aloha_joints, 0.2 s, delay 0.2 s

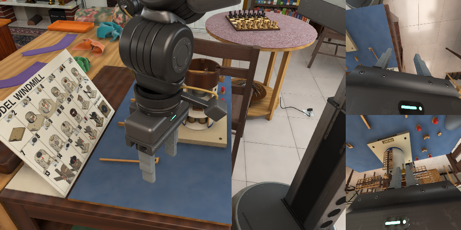R joints 96 24 -128 65 -73 45 -29, 531 -291 251, -43 19 -88, -41 -91 0, 13. L joints 104 13 -130 59 -65 30 -87, 665 241 313, 0 0 -100, 71 71 0, 60. Torso joints 905. Base. Camera 729 554 661, -21 -76 -61, -97 26 1
[1.812, 0.220, -2.263, 1.023, -1.126, 0.521, -1.514, 0.54, 1.678, 0.413, -2.242, 1.133, -1.272, 0.791, -0.503, 0.12, 0.905, 0.000, 0.000, 0.000]

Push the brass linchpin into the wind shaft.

[1.811, 0.222, -2.264, 1.021, -1.125, 0.522, -1.517, 0.54, 1.721, 0.334, -2.217, 1.126, -1.300, 0.832, -0.444, 0.00, 0.905, 0.000, 0.000, 0.000]
